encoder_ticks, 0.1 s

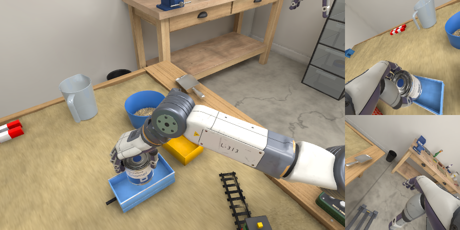R joints 110 10 -87 93 -107 90 -98, 545 66 341, 0 0 -100, 100 0 0, 96, tips 15 -12 123, 21 106 124, 4 106 125, -13 107 122, -28 104 102. L joints 22 65 6 57 47 -64 12, 487 780 114, 0 0 -100, -72 -69 0, 66, tips 15 -8 125, 22 -90 125, 4 -90 125, -13 -83 122, -27 -85 109. Torso joints 654. Camera 124 899 596, 63 -40 -66, -56 -83 -3
3294,2161,1054,3104,829,3077,938,96,15,-12,123,21,106,124,4,106,125,-13,107,122,-28,104,102,2300,2789,2115,2696,2580,1322,2187,66,15,-8,125,22,-90,125,4,-90,125,-13,-83,122,-27,-85,109,654

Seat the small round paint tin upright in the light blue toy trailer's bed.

3294,2162,1054,3105,829,3077,938,96,15,-12,123,21,106,124,4,106,125,-13,107,122,-28,104,102,2303,2782,2111,2690,2575,1330,2187,51,17,-41,119,21,-70,124,5,-78,124,-13,-81,122,-27,-85,109,654
